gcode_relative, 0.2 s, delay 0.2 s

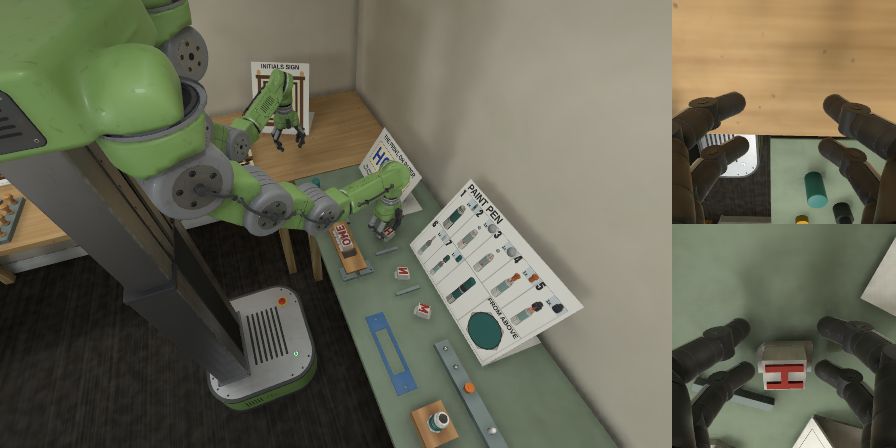R 559 2 29, 0 0 -100, 93 37 0, 46, tips 18 -31 147, 18 31 147, -18 32 147, -18 -31 147. L 349 467 115, 0 0 -100, 100 -1 0, 54, tips 18 35 147, 18 -35 147, -18 -35 146, -18 36 147. Base. Camera 177 -598 920, 20 59 -78, 94 -34 -1

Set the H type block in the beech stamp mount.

T1 G91 G1 X0.0 Y0.0 Z0.0 A0.0 B0.0 C0.0 S9.0
T1 M100 (thumb) 0.0 6.5 -1.5
T1 M100 (index) 0.0 -8.4 -3.0
T1 M100 (middle) 0.0 -6.7 -3.4
T1 M100 (ring) 0.0 6.7 -3.5
T2 G91 G1 X0.0 Y0.0 Z0.0 A0.0 B0.0 C0.0 S54.4
